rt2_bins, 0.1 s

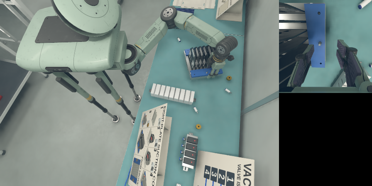R 726 4 99, 0 3 -100, 16 -99 -3, 56. Base. Camera 434 -504 947, -15 37 -91, 99 8 -13

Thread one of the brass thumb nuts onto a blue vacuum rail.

0 128 118 132 128 128 132 136 128 128 128
